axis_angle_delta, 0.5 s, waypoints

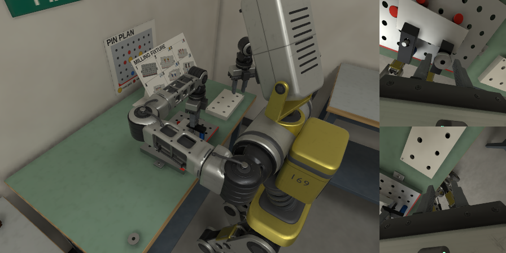R 311 -312 158, 0 0 -100, -60 -80 0, 36. L 373 -60 112, 0 0 -100, 27 -96 0, 46. Base. Camera -36 540 740, 43 -60 -67, -80 -60 2

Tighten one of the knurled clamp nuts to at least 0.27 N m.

right position: 0.0 0.0 0.0
left position: 0.0 0.0 -0.1; rotation: 0.00 0.00 1.00 68.0
base: 0.0 0.0 0.0
